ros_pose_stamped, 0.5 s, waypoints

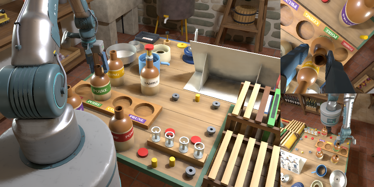R 599 33 182, 0 0 -100, 10 99 0, 52. Base. Camera -410 -293 829, 79 9 -61, 8 -100 -4
pose: {position: {x: 0.5990, y: 0.0331, z: 0.1824}, orientation: {x: 0.051, y: 0.999, z: 0.000, w: 0.001}}
gripper: {position: 0.0516}
base: {forward: 0.0000, left: 0.0000, turn_left: 0.000}

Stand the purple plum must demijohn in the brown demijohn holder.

pose: {position: {x: 0.5533, y: 0.0612, z: 0.2380}, orientation: {x: 0.052, y: 0.999, z: 0.000, w: 0.001}}
base: {forward: 0.0000, left: -0.0003, turn_left: 0.000}
